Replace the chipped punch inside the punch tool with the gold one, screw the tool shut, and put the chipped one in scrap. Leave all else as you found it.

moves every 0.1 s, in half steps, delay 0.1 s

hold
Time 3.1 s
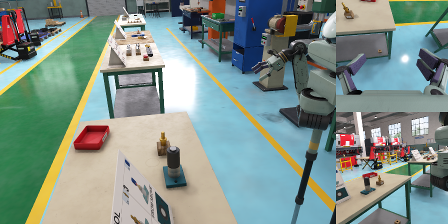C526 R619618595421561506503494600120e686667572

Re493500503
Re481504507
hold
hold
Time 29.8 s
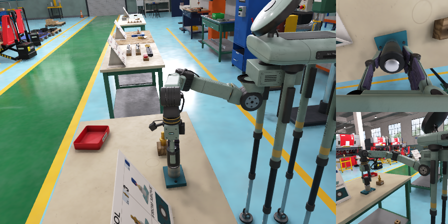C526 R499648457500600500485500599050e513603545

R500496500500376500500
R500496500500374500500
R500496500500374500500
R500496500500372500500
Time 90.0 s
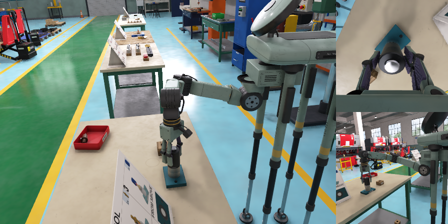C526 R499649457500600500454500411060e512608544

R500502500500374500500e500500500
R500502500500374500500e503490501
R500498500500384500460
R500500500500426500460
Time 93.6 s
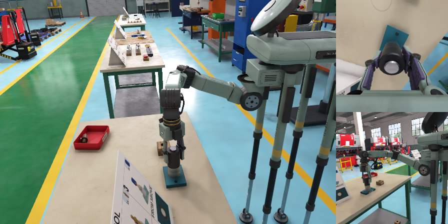C526 R499650457500600500588500548050e515599546

hold
R501502497499506498524
hold
R501502497
hold
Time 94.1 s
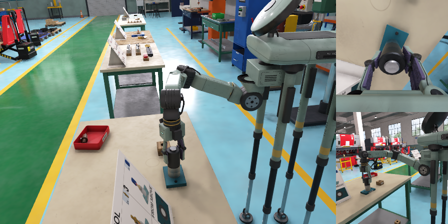C526 R499650457500600500588500547059e515599545

hold
hold
R500490500
R500474500
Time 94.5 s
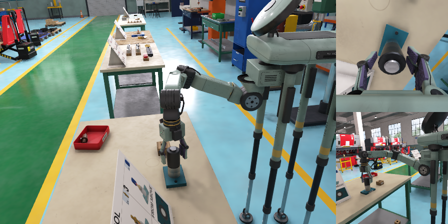C526 R499650457500600500589500546074e515599545

R500452500
R500434500
R511424508492486511540e510474522
R525424524478464528540e503488572
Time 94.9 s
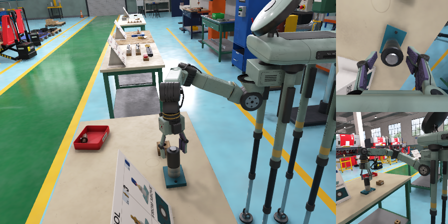C526 R499640457500600499589500546074e517594546

R539440541469442548540e492520614
R548458550468428564540e493538636
R552474549472428571500e505538637
R551480547479434572500e518530627
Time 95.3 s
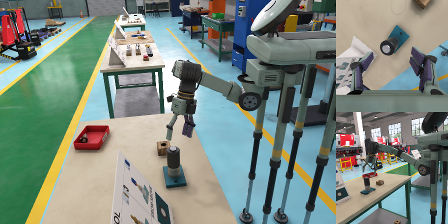C526 R507629465470591473554540574100e517599572

R542484538486450560500
R523492520494472534500
R506500504498490510500
hold
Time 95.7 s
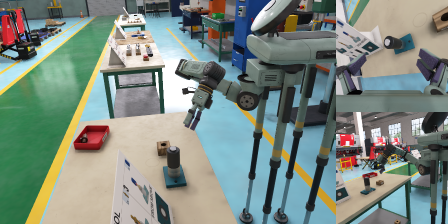C526 R514626472451574453514559579120e519602585

R500502500
R501500502502502499500
hold
hold
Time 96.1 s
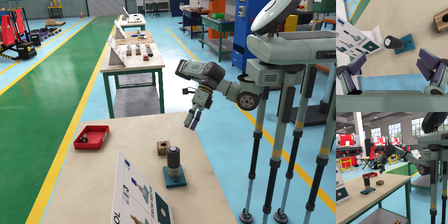C526 R514626472452574454514559580120e519602584

hold
hold
hold
hold
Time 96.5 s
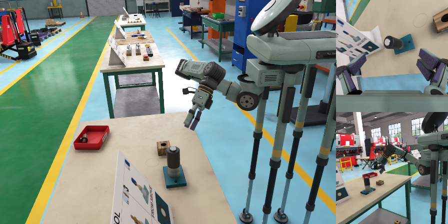C526 R514626472452574454514559580120e519602584

hold
hold
hold
hold
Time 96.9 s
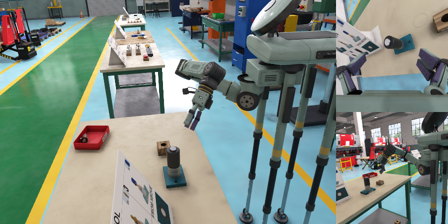C526 R514626472452574454514559580120e519602584

done
